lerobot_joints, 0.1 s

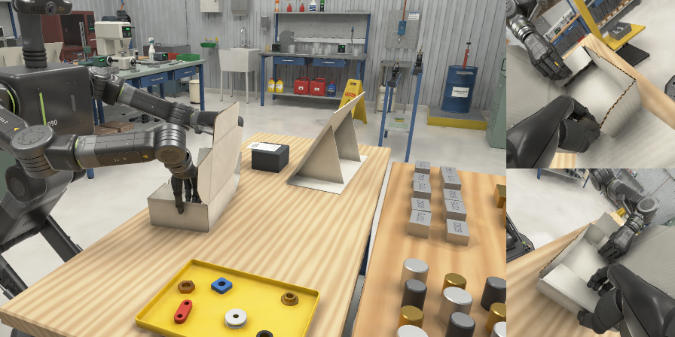R joints 80 17 -66 46 101 -86 -75, 587 -99 66, 2 -4 -100, -17 98 -5, 46, tips 16 17 124, 21 77 125, 5 79 124, -12 73 122, -28 75 109. L joints 65 26 -54 66 88 -77 -55, 563 115 18, 1 0 -100, -12 99 0, 0, tips 20 -40 123, 22 -53 125, 5 -50 124, -12 -49 120, -27 -49 109. Torso joints 283. Base. Camera 1115 -910 538, -36 86 -36, 92 38 1
{"right_j1.pos": 80.4, "right_j2.pos": 17.1, "right_j3.pos": -66.2, "right_j4.pos": 45.6, "right_j5.pos": 100.5, "right_j6.pos": -85.8, "right_j7.pos": -74.6, "right_grip.pos": 48, "right_thumb_x.pos": 16.4, "right_thumb_y.pos": 16.7, "right_thumb_z.pos": 123.9, "right_index_x.pos": 21.1, "right_index_y.pos": 77.2, "right_index_z.pos": 125.1, "right_middle_x.pos": 4.6, "right_middle_y.pos": 78.8, "right_middle_z.pos": 124.4, "right_ring_x.pos": -12.1, "right_ring_y.pos": 73.2, "right_ring_z.pos": 121.8, "right_little_x.pos": -27.8, "right_little_y.pos": 74.5, "right_little_z.pos": 108.9, "left_j1.pos": 65.5, "left_j2.pos": 26.4, "left_j3.pos": -54.5, "left_j4.pos": 66.2, "left_j5.pos": 88.4, "left_j6.pos": -76.6, "left_j7.pos": -55.0, "left_grip.pos": 0, "left_thumb_x.pos": 19.5, "left_thumb_y.pos": -40.4, "left_thumb_z.pos": 123.2, "left_index_x.pos": 22.3, "left_index_y.pos": -52.9, "left_index_z.pos": 125.1, "left_middle_x.pos": 5.3, "left_middle_y.pos": -49.9, "left_middle_z.pos": 124.0, "left_ring_x.pos": -11.7, "left_ring_y.pos": -48.8, "left_ring_z.pos": 119.6, "left_little_x.pos": -26.6, "left_little_y.pos": -49.0, "left_little_z.pos": 108.9, "t1.pos": 283.4, "forward.pos": 0.0, "left.pos": 0.0, "turn_left.pos": 0.0}

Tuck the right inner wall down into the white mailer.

{"right_j1.pos": 78.4, "right_j2.pos": 17.1, "right_j3.pos": -65.8, "right_j4.pos": 42.7, "right_j5.pos": 100.8, "right_j6.pos": -85.3, "right_j7.pos": -77.5, "right_grip.pos": 0, "right_thumb_x.pos": 18.4, "right_thumb_y.pos": 48.7, "right_thumb_z.pos": 115.0, "right_index_x.pos": 20.7, "right_index_y.pos": 58.6, "right_index_z.pos": 121.3, "right_middle_x.pos": 4.4, "right_middle_y.pos": 68.2, "right_middle_z.pos": 122.5, "right_ring_x.pos": -12.1, "right_ring_y.pos": 68.1, "right_ring_z.pos": 120.8, "right_little_x.pos": -27.8, "right_little_y.pos": 74.2, "right_little_z.pos": 108.9, "left_j1.pos": 65.4, "left_j2.pos": 26.5, "left_j3.pos": -54.6, "left_j4.pos": 66.7, "left_j5.pos": 88.3, "left_j6.pos": -77.0, "left_j7.pos": -54.6, "left_grip.pos": 1, "left_thumb_x.pos": 19.9, "left_thumb_y.pos": -68.9, "left_thumb_z.pos": 108.9, "left_index_x.pos": 19.5, "left_index_y.pos": -35.9, "left_index_z.pos": 117.2, "left_middle_x.pos": 4.7, "left_middle_y.pos": -43.0, "left_middle_z.pos": 120.1, "left_ring_x.pos": -11.7, "left_ring_y.pos": -48.6, "left_ring_z.pos": 119.5, "left_little_x.pos": -26.9, "left_little_y.pos": -49.1, "left_little_z.pos": 108.9, "t1.pos": 282.5, "forward.pos": 0.0, "left.pos": -0.1, "turn_left.pos": 0.0}
